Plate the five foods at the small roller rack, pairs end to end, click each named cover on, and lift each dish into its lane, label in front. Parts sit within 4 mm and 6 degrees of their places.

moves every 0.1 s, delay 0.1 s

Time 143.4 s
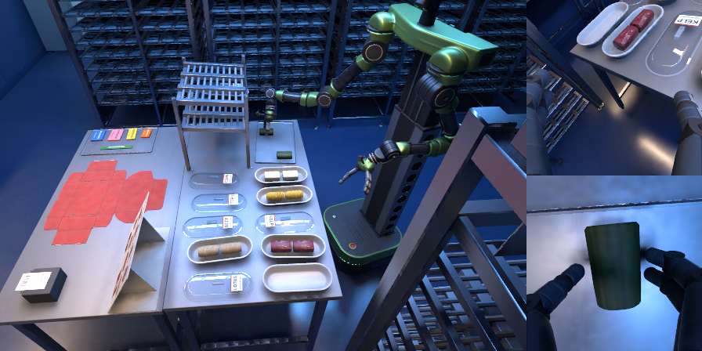C544 R505815683486599501499499600064t500459645i512540647m488540647e592743669 L606772515446551433442535574126t500575645i512426647m488426647e731739558

Rt500504500i500496500m500496500
Rt500512500i500488500m500488500
Rt500512500i500488500m500488500
Rt500512500i500488500m500488500
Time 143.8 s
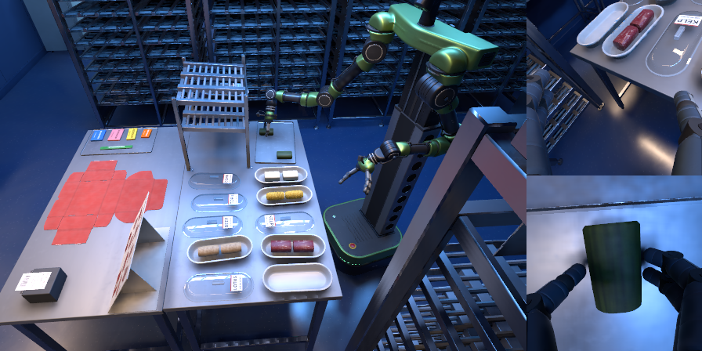C544 R505816683485599501499498600052t500465645i512534647m488534647e592743669 L606772515446551433442535574126t500575645i512426647m488426647e731739558

Rt500502500i500499500m500499500
Rt500505499i500497499m500497499
Rt500508498i500495498m500494498
Rt500509498i500493498
Rt500510498i500492499m500492499
Rt500509498i500492499m500492499
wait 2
R501491500
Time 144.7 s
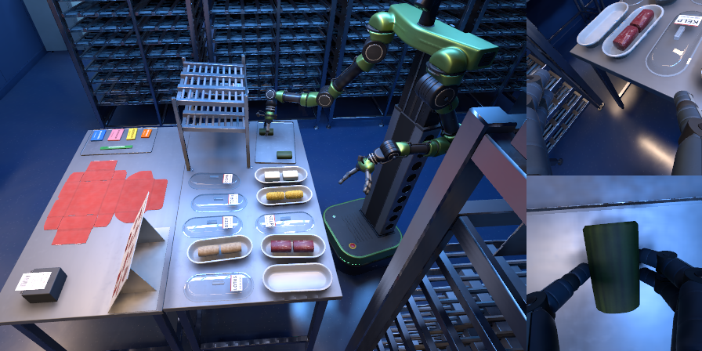C544 R505816683485599501499498600048t500467645i512533647m488533647e592743669 L606772515446551433442535574126t500575645i512426647m488426647e731739558

R501482500
R501467499
R503457496501500499500
R509452486
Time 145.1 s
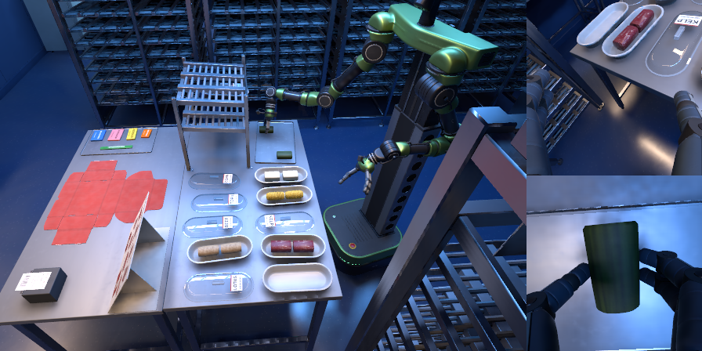C544 R505808683485599502500498600048t500467645i512533647m488533647e593744669 L606772515446551433442535573126t500575645i512426647m488426647e731739558

R516455475
R524467462
R530480454
R534489448
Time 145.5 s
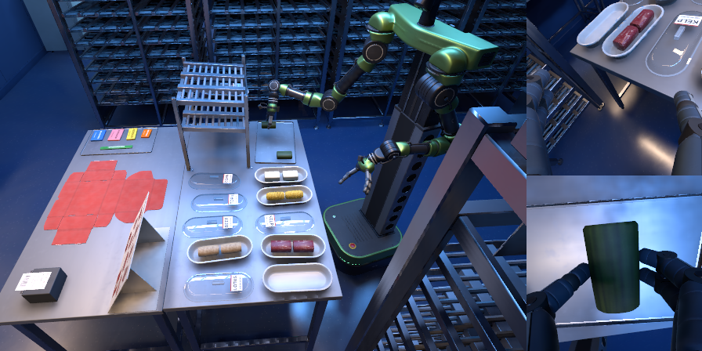C544 R511796673486599503500497600048t500467645i512533647m488533647e601749663 L606772515446551433442535573126t500575645i512426647m488426647e731739558

R534493447
R533494449
R530495454
R525496463
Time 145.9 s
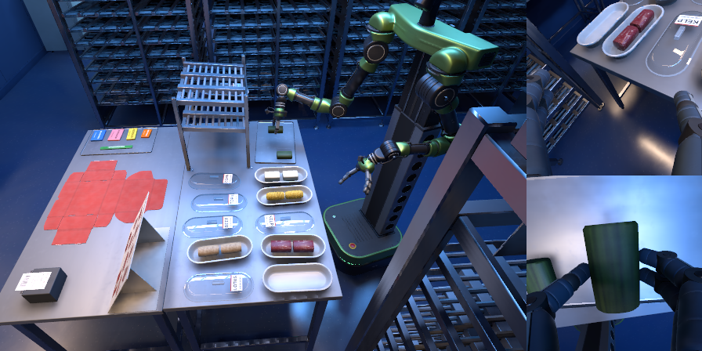C544 R521794656486599503500497600048t500467645i512533647m488533647e612754656 L606772515446551433442535573126t500575645i512426647m488426647e731739558

R518497473
R511498484
hold
hold
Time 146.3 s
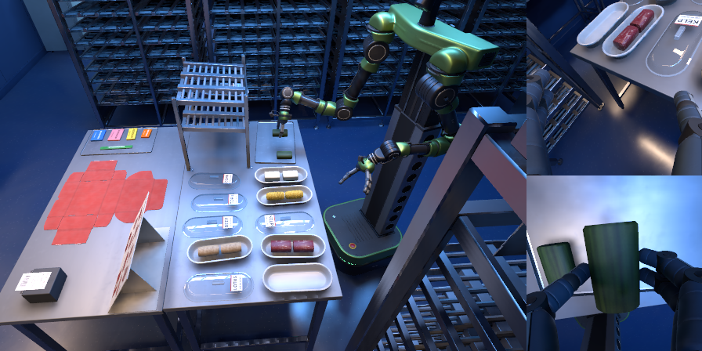C544 R526793649486599503500497600048t500467645i512533647m488533647e617756654 L606772515446551433442535574126t500575645i512426647m488426647e731739558

hold
hold
B501502503
B504505511
R501498499 B509511522
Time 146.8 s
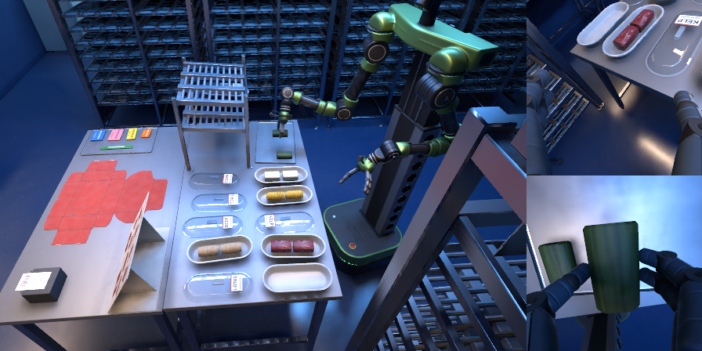C544 R525794647486599502498498600048t500467645i512533647m488533647e616756652 L607772514447550432441535573126t500575645i512426647m488426647e731739558

B514517534
B517523544
B520528554
R501499498 B523533563
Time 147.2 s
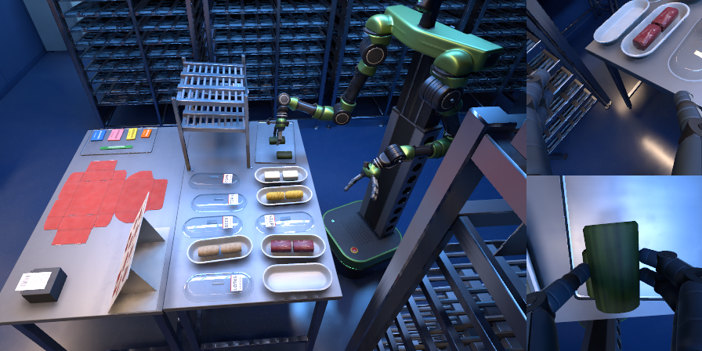C544 R518793621486599500488498599048t500467645i512533647m488533647e607756633 L614772498454550427433535566126t500575645i512426647m488426647e733739554

R502499499500501500500 B526536569
B527538574
B528540577
B528541578
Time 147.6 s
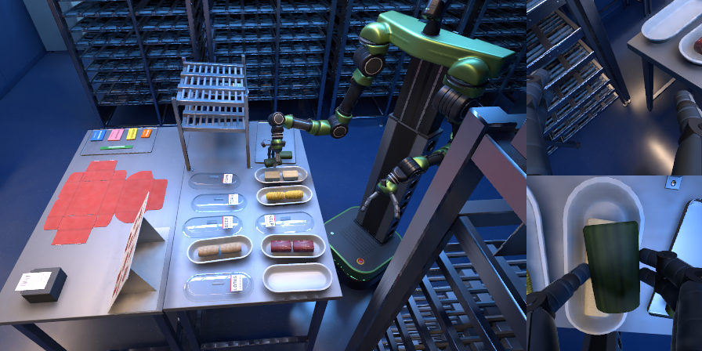C544 R514794561487599497465498594048t500467645i512533647m488533647e598756597 L636772464473551418419535548126t500575645i512426647m488426647e738739548

B528540578
B527539575
B525536570
B523533564
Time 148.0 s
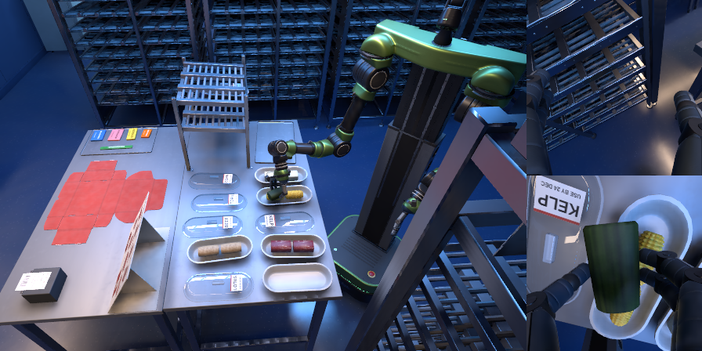C544 R521794512487599495447498585048t500467645i512533647m488533647e596756560 L661772441490551414412535531126t500575645i512426647m488426647e745739544

B521529557
B518524548
B514518537
B510513525
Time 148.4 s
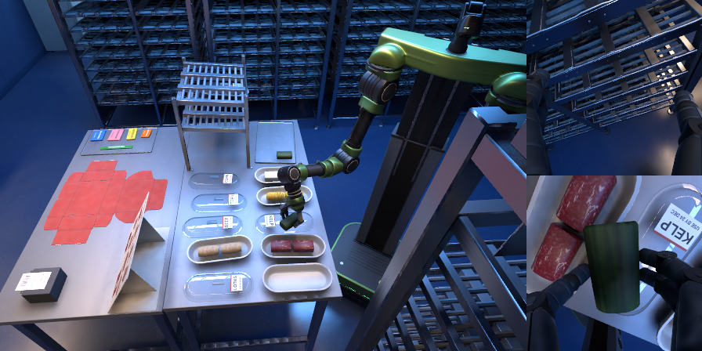C544 R535793474488599493434497575048t500467645i512533647m488533647e600756536 L684772426503551414408534517126t500575645i512426647m488426647e749739542

B505507513
hold
R499499503
hold
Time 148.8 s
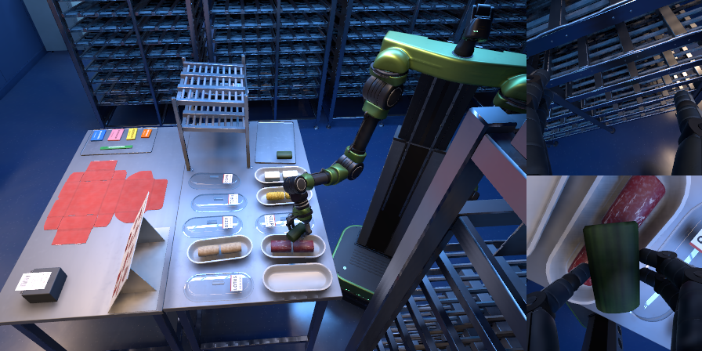C544 R538793466488599493432497573048t500467645i512533647m488533647e601756532 L689772424506551414407534513126t500575645i512426647m488426647e750739541

hold
hold
hold
hold
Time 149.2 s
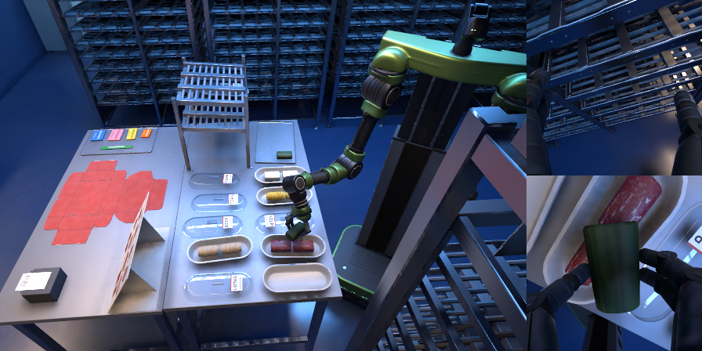C544 R538794466489599492432498573048t500467645i512533647m488533647e601756532 L688772424506551414407534513126t500575645i512426647m488426647e750739541

hold
hold
R498500495500503500500
R494501487500506500500
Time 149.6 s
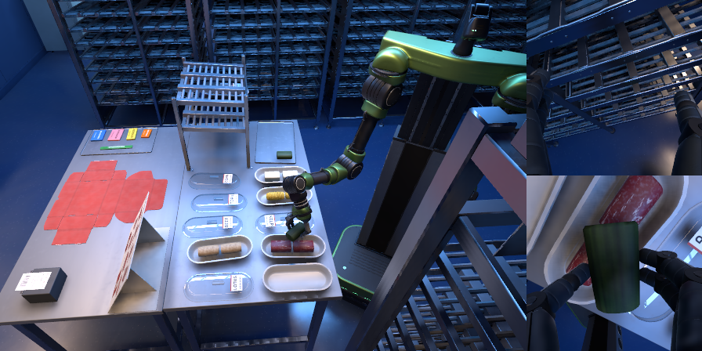C544 R538794466489599492432498573048t500467645i512533647m488533647e601756532 L688772424506551414407535513126t500575645i512426647m488426647e750739541

R489502474500511500500
R484503465499515500500
R481503456499519500500
R479504452499521501500
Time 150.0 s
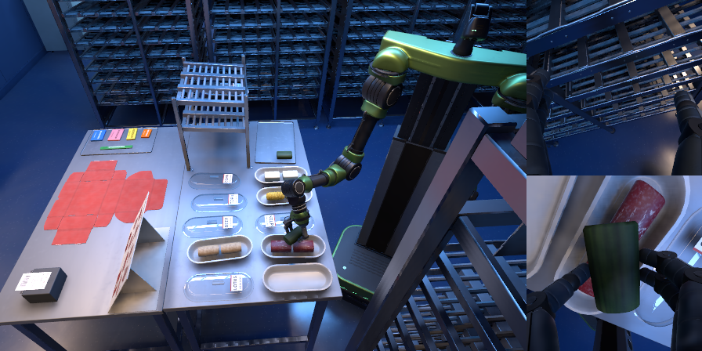C544 R534795458488599494441498581048t500467645i512533647m488533647e596754527 L688772424506551414407535513126t500575645i512426647m488426647e750739541

R478504450499523501500
R477504449499523501500
R477504449499523501500
R477504449499523501500
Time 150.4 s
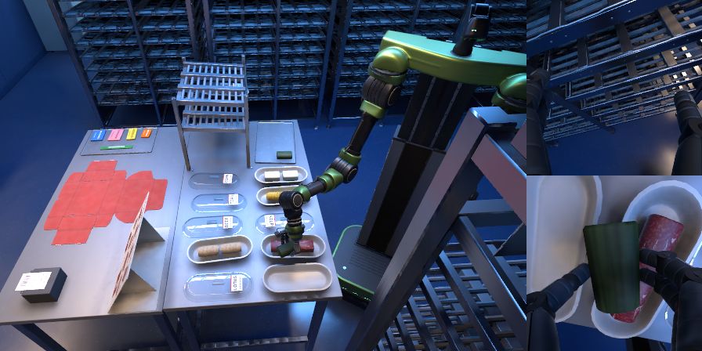C544 R526797442487599497463498593048t500467645i512533647m488533647e589749517 L688772424506551414407535513126t500575645i512426647m488426647e750739541

R478504451499522501500
R480503454498520501500
R484502463498516501500
R488501473499512501500
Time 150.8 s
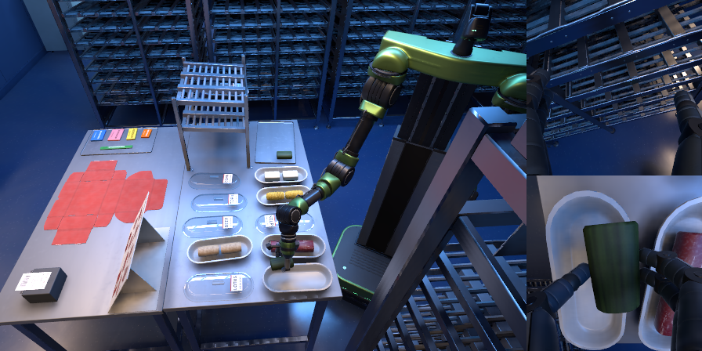C544 R518799425486599500489498599048t500467645i512533647m488533647e583741505 L688772424506551414407535513126t500575645i512426647m488426647e750739541

R493500485499507501500
hold
hold
hold
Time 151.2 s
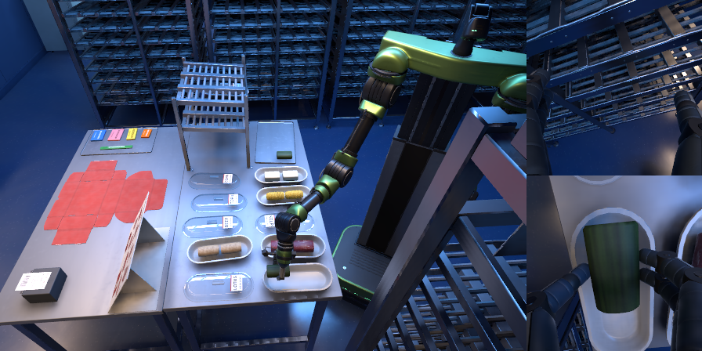C544 R516799421486599501495499600048t500467645i512533647m488533647e581739502 L688772424506551414407535513126t500575645i512426647m488426647e750739541

hold
R506501500
R512505500
R520512501
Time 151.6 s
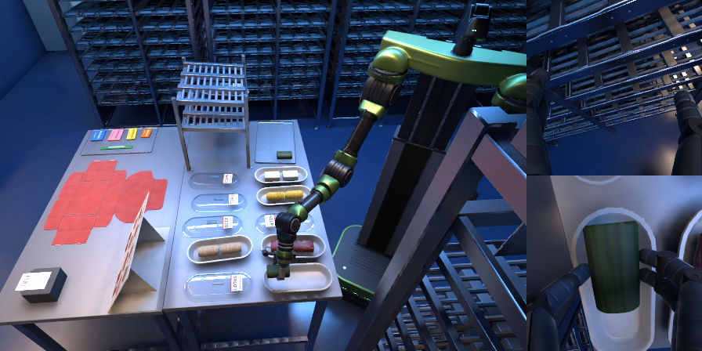C544 R518800420485599500495499600048t500467645i512533647m488533647e582739503 L688772424506551414407535513126t500575645i512426647m488426647e750739541

R523519501
R519526501
R511531501
R504528501
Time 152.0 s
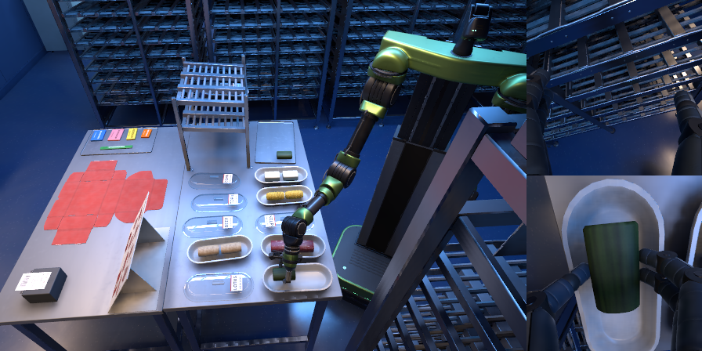C544 R523807420485599500495499600048t500467645i512533647m488533647e585742504 L688772424506551414407534513126t500575645i512426647m488426647e750739541

R502522501
R501513500
hold
hold
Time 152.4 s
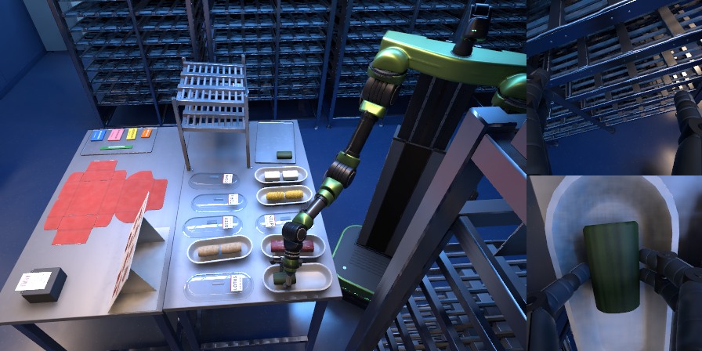C544 R523814420485599500495499600048t500467645i512533647m488533647e585741503 L688772424506551414407535513126t500575645i512426647m488426647e750739541

hold
hold
R500500502
R500502502500500499500
hold
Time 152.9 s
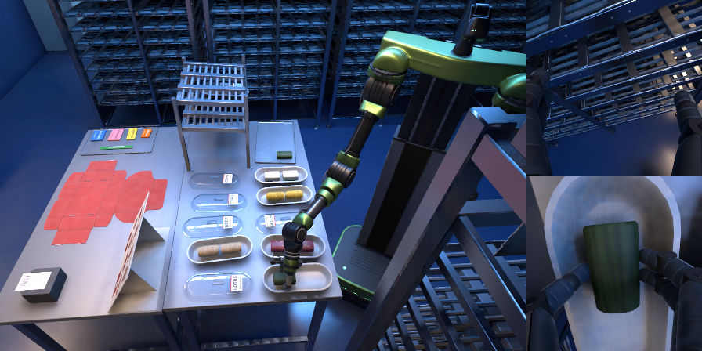C544 R523814421485599500495499600048t500467645i512533647m488533647e585741503 L688772424506551414407535513126t500575645i512426647m488426647e750739541

R501502501t500506499i500494499m500494499
Rt500502500i500498500m500498500
R501500501t500499500i500501500m500501500
Rt500498500i500502500m500502500
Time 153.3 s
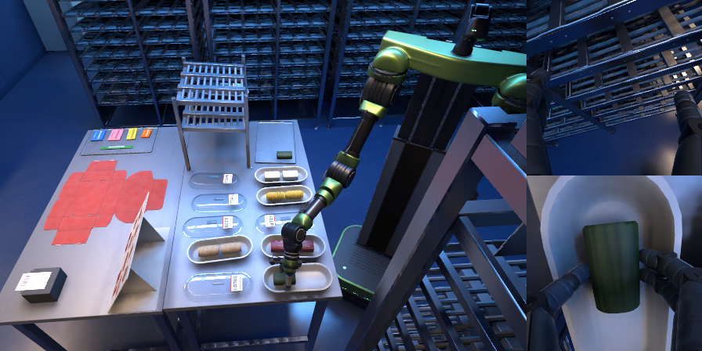C544 R523815421486599500495499600053t500465645i512535647m488535647e584741503 L688772424506551414407534513126t500575645i512426647m488426647e750739541

Rt500497500i500503500m500503500
Ri500503500m500503500
Rt500498500
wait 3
R501491501
R501482502t500496500i500503500m500503500
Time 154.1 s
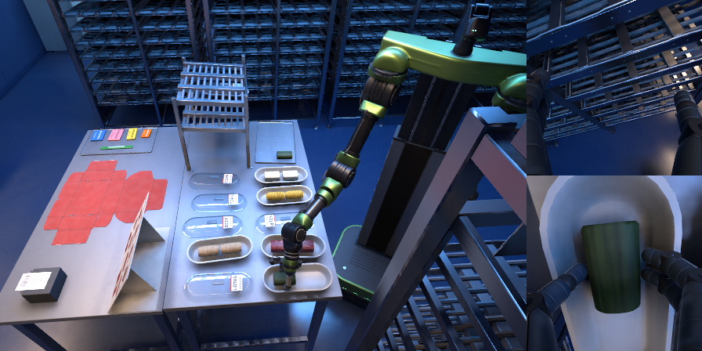C544 R523814421486599500495499600057t500463645i512537647m488537647e584741503 L688772424506551414407535513126t500575645i512426647m488426647e750739541

R501468505500499501500
R502459512500497501500
R503463528501492501500
R505474545501487500500
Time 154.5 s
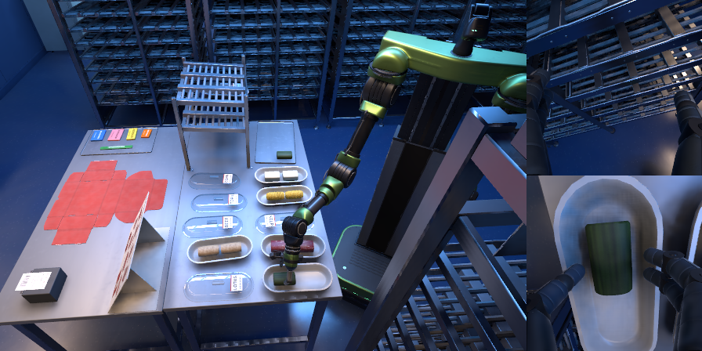C544 R524802426485599500490499599063t500459645i512539647m488539647e587744507 L688772424506551414407534513126t500575645i512426647m488426647e750739541

R507487558501484500500
R508494564501482499500
R508499566501481499500
R508500565501481500500
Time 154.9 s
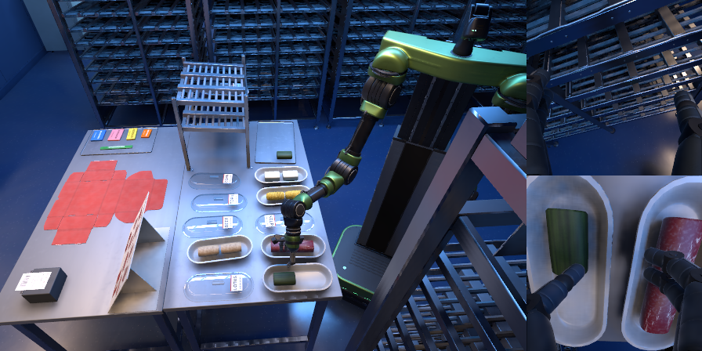C544 R526800443486599498473498596063t500459645i512539647m488539647e592751520 L688772424506551414407535513126t500575645i512426647m488426647e750739541

R508502563500482500500
R507502558500483500500
R506501547501486499500
R504500535501490499500
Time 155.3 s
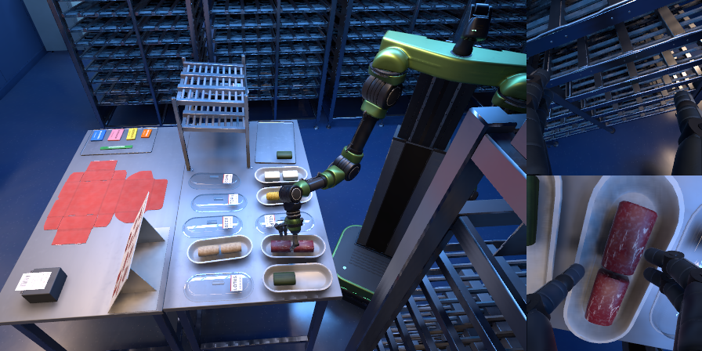C544 R528801462486599495455499589063t500459645i512539647m488539647e598755530 L688772424506551414407534513126t500575645i512426647m488426647e750739541

R503500521501494500500
hold
hold
hold
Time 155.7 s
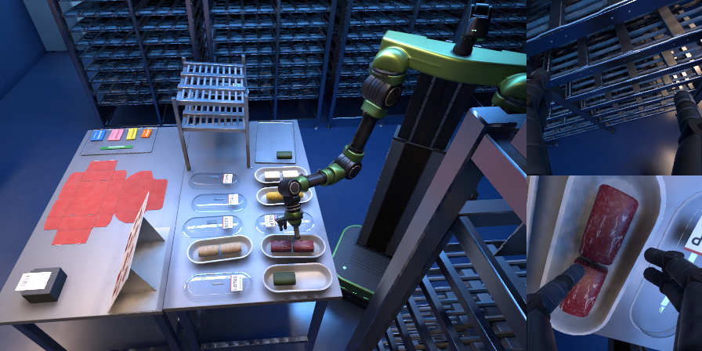C544 R529801467486599495451498587063t500459645i512539647m488539647e599755532 L688772424506551414407535513126t500575645i512426647m488426647e750739541

hold
B498499498
B491494490
B481488480
B471483469
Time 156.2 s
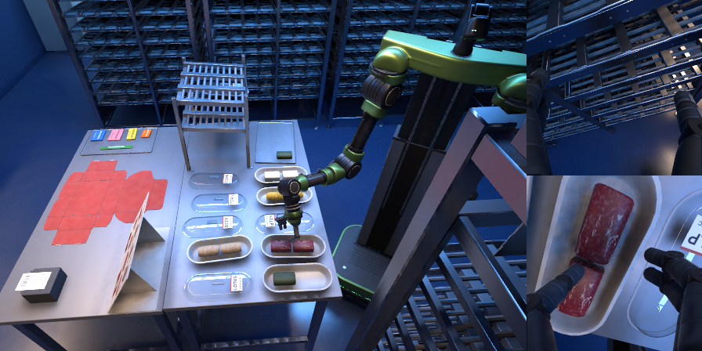C544 R527801472486599496452497588063t500459645i512539647m488539647e599756539 L686773426505551414407534515126t500575645i512426647m488426647e750739544

B462478460
B454474452
B449470446
B445469442
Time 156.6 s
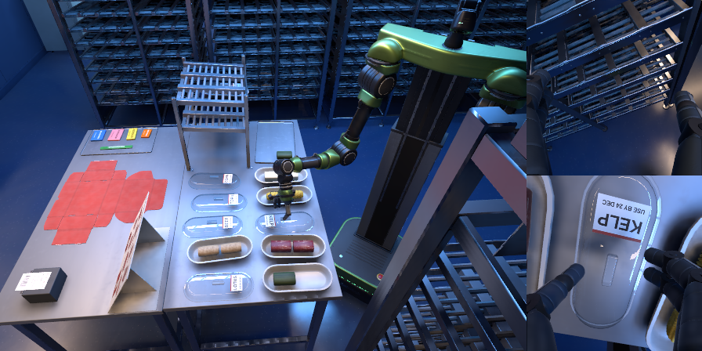C544 R519801520486599497466498594063t500459645i512539647m488539647e600756572 L669772451492551414411535529126t500575645i512426647m488426647e750739556

B443468439
B442468439
B444469441
B448471445
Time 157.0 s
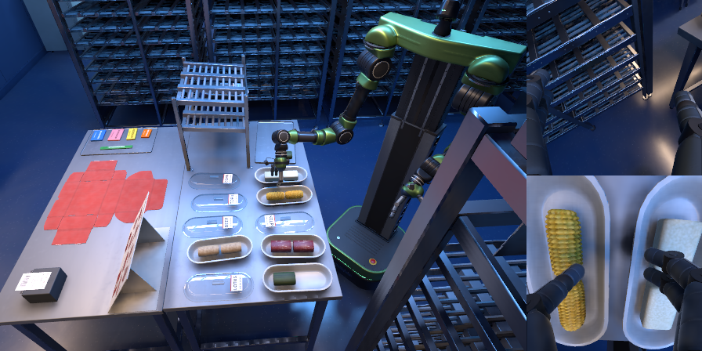C544 R519801577486599500483498599063t500459645i512539647m488539647e608755614 L654772482477550417417535544126t500575645i512426647m488426647e752739571

R502499499500500500500 B454474450
B461477457
B469482466
B478487477
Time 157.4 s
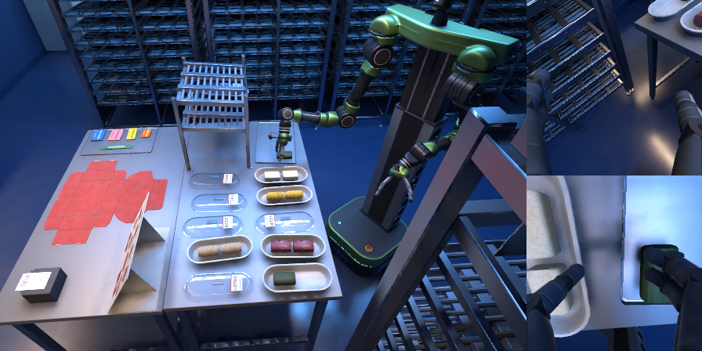C544 R525801615486599501496498600063t500459645i512539647m488539647e618755642 L648772504467550420423535554126t500575645i512426647m488426647e755739581

R499500497 B489493488
hold
hold
hold
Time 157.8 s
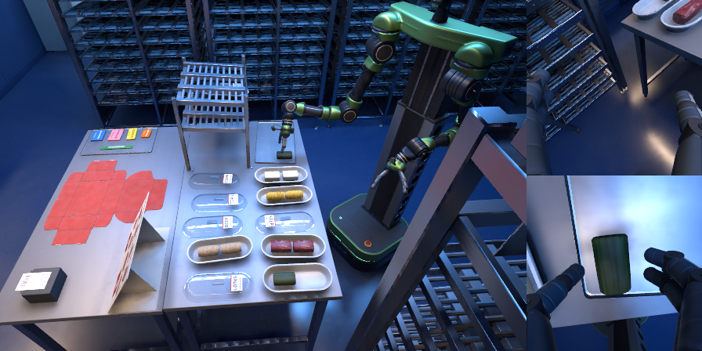C544 R527801624486599502499498600063t500459645i512539647m488539647e620755647 L646772509464551421425535556126t500575645i512426647m488426647e756739583

hold
hold
hold
R507505502
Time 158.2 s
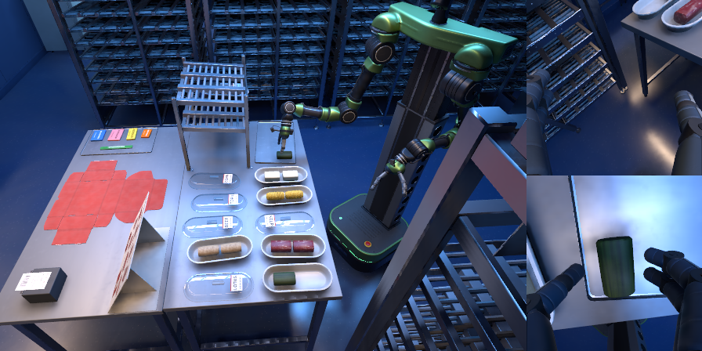C544 R527801624486599502499498600063t500459645i512539647m488539647e620755647 L646772509464551422425534556126t500575645i512426647m488426647e756739582

R512513501500499500500
R516525501
R516533501
R512534501
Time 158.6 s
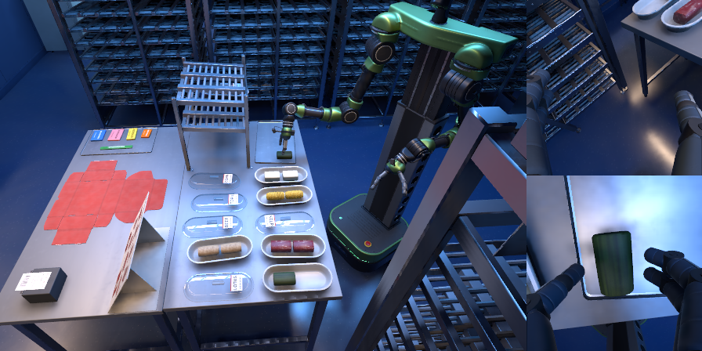C544 R530806624486599502498498600063t500459645i512539647m488539647e624756647 L646772509464551422425535556126t500575645i512426647m488426647e756739582

R507529501
R503518501
hold
hold
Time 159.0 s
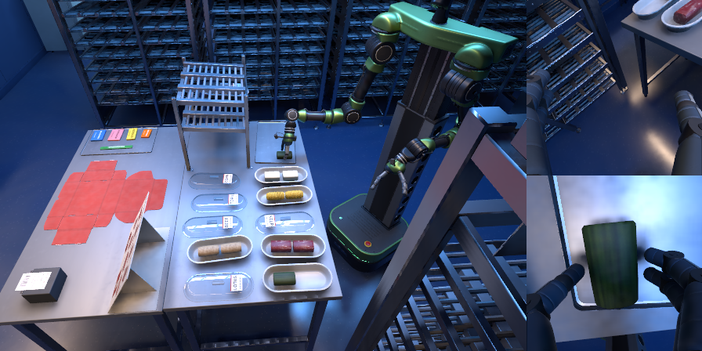C544 R532815625486599502498498600063t500459645i512539647m488539647e626757647 L646772509464551422425535556126t500575645i512426647m488426647e756739582

Rt500504500i500496500m500496500
Rt500512500i500488500m500488500
Rt500512500i500488500
Rt500508500i500488500m500488500
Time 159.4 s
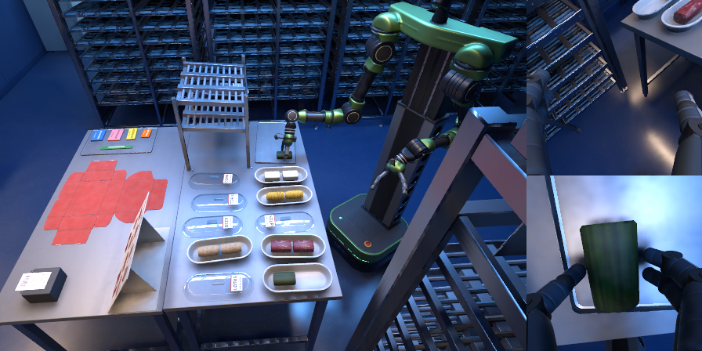C544 R532815625486599502498498600051t500465646i512533647m488533647e626757647 L646772509464551422425535556126t500575645i512426647m488426647e756739582

Rt500502499i500499499m500498499
Rt500505499i500497499m500496499
Rt500510498i500495498m500495498
hold
Rt500510498i500493499m500493498
Rm500492499
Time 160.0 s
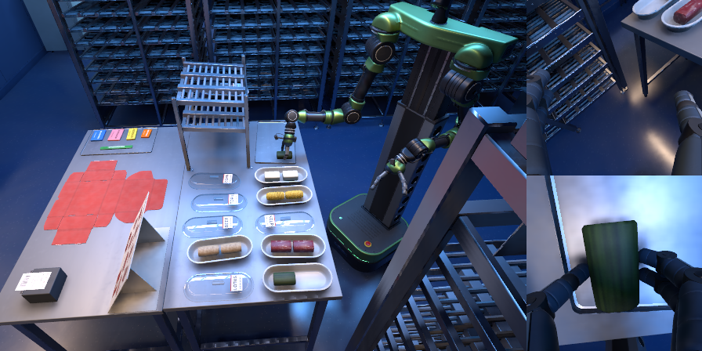C544 R532815625486599502498498600049t500467645i512532647m488532647e626757647 L646772509464551422425535556126t500575645i512426647m488426647e756739582

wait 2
R500491500
R500481499
R500467498
R499456494500501500500
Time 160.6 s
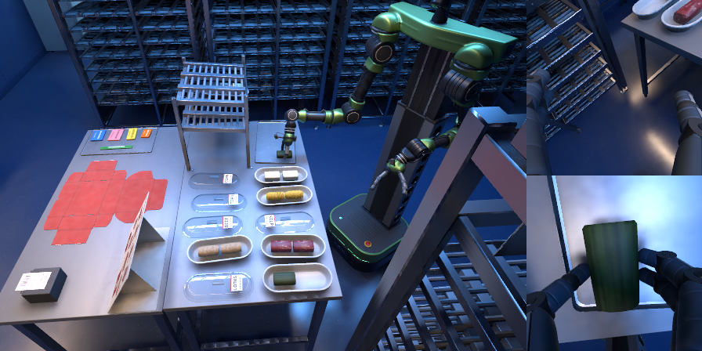C544 R532812624486599502498498600048t500467645i512532647m488532647e626757647 L646772509464551422425535556126t500575645i512426647m488426647e756739582

R499455481500506500500
R498460466500511500500
R498474451499515500500
R498486442499518500500
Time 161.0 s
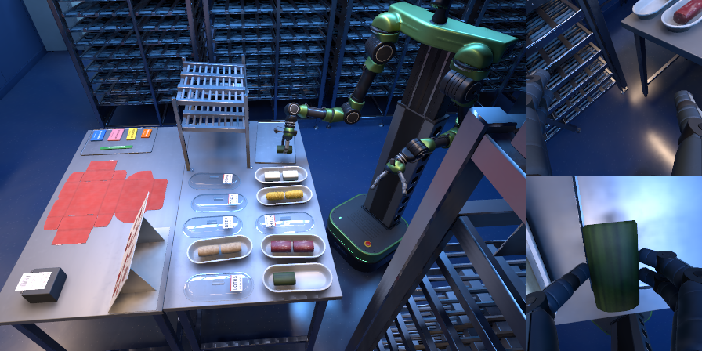C544 R531798616486599503507498600048t500467645i512532647m488532647e624756645 L646772509464551421425535556126t500575645i512426647m488426647e756739582

R499496437499520500500
R499499435500521500500
R499500434499521500500
R499500435499520501500
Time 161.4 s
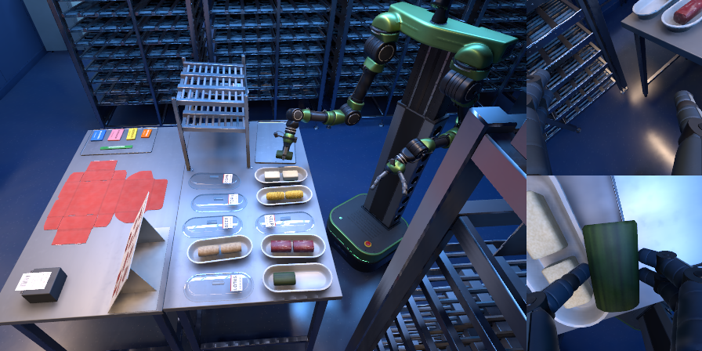C544 R530797598488599506527497596048t500467645i512532647m488532647e621755639 L646772509464551422425535556126t500575645i512426647m488426647e756739582

R500500438499519501500
R500500443499518501500
R500499454499515501500
R500499466499511501500
